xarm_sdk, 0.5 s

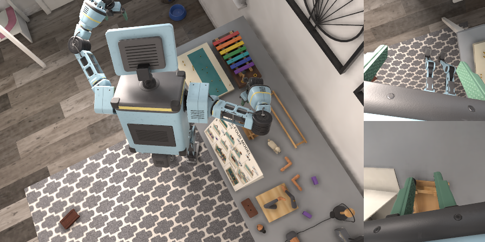R 163 -501 94, -18 20 -96, 60 -75 -27, 31. L 544 286 408, 0 0 -100, 0 -100 0, 110. Base. Camera -532 -401 1926, 29 15 -95, 9 -99 -12
right.set_servo_cartesian([163.2, -500.9, 93.9, -164.2, 0.9, 39.1])
right.set_gripper_position(237)
left.set_servo_cartesian([544.1, 285.9, 407.6, 180.0, -0.1, 0.0])
left.set_gripper_position(850)
base.move(0.0, 0.0, 0.0)

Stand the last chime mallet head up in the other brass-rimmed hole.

right.set_servo_cartesian([110.8, -496.0, 76.3, -159.0, 21.4, 40.7])
right.set_gripper_position(214)
left.set_servo_cartesian([544.0, 285.9, 408.0, 179.9, -0.2, 0.0])
